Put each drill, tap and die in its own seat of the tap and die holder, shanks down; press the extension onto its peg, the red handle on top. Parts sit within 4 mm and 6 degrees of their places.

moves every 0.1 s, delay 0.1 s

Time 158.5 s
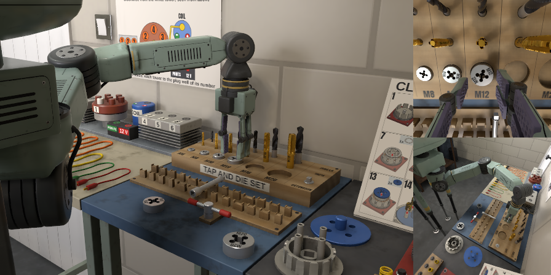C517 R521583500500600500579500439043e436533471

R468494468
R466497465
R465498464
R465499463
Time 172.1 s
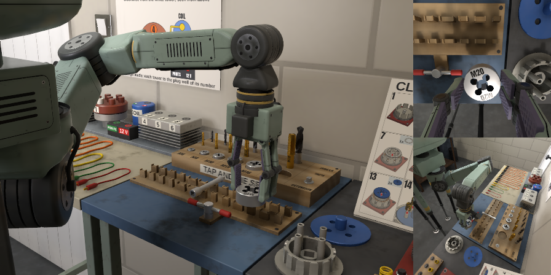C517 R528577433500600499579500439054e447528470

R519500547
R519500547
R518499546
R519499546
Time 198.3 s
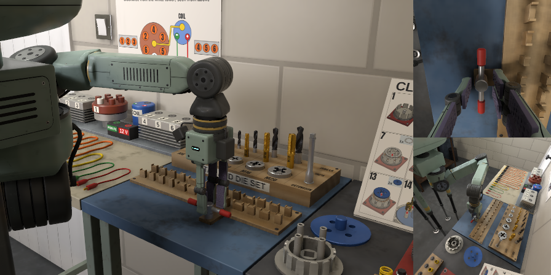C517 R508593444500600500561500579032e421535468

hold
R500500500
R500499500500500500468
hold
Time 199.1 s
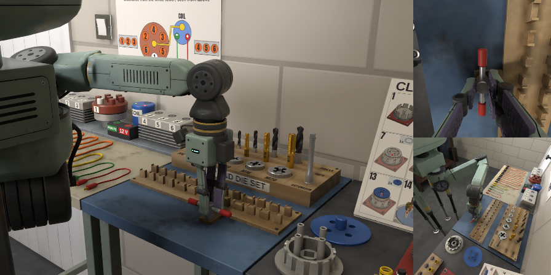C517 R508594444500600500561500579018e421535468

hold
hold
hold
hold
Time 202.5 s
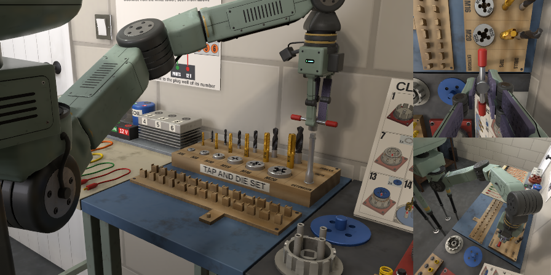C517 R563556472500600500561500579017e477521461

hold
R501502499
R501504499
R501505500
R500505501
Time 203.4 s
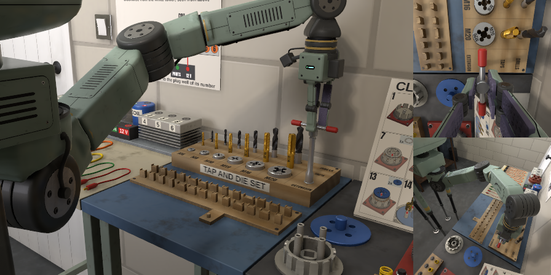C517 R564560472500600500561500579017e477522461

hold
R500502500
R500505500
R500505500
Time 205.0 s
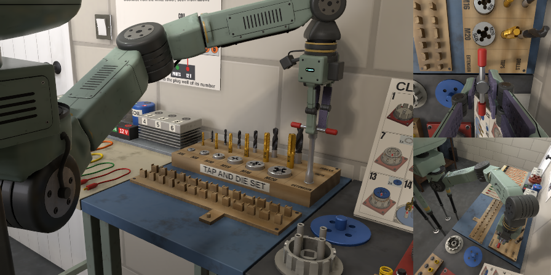C517 R564561472500600500561500579021e477523462

hold
hold
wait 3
R500499500
R499493500
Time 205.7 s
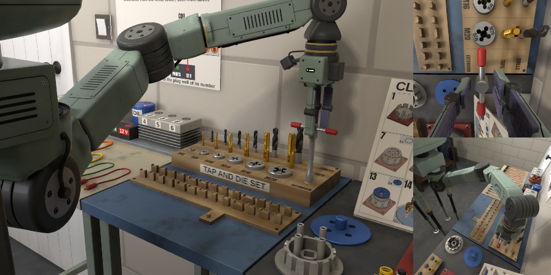C517 R564561472500600500561500579033e477523462

R498486499
R493478496
R485474491500500500517
R472481483e472490505
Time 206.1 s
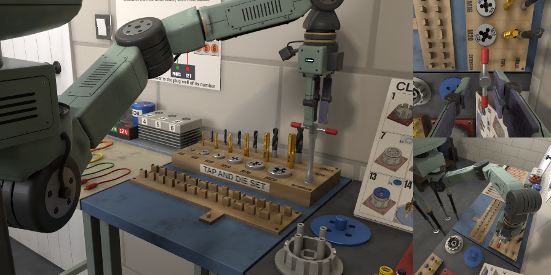C517 R562554471500600500561500579033e477520461

R461492475e460494510
R456498471
R456499469
R457499470
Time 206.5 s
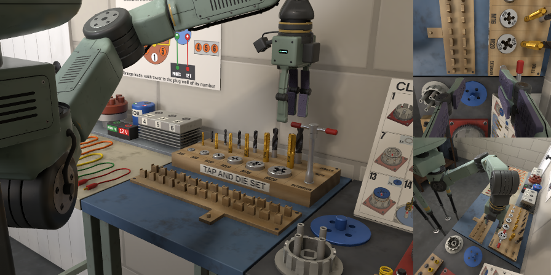C517 R546550461501600501561499579050e462516463

R457499471
R466498477
R476499483e480501500
R487500491e491502501
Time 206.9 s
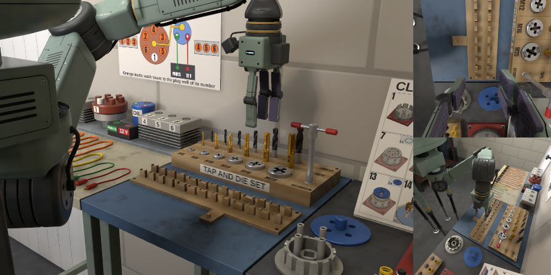C517 R531550450501600501561499579050e446514463

Re498502501
hold
hold
hold
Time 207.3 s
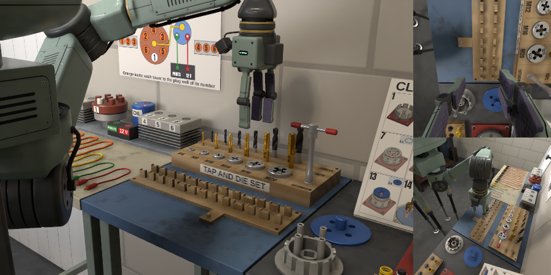C517 R529550448500600500561500579050e443514464

hold
hold
hold
hold
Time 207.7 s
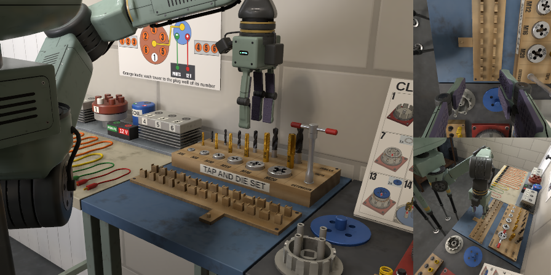C517 R529550448500600500561500579050e443514464

hold
hold
hold
hold
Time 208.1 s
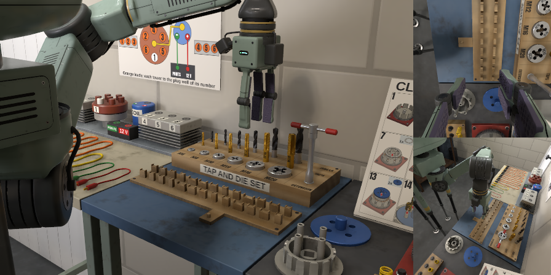C517 R529550448500600500561500579050e443515464

done
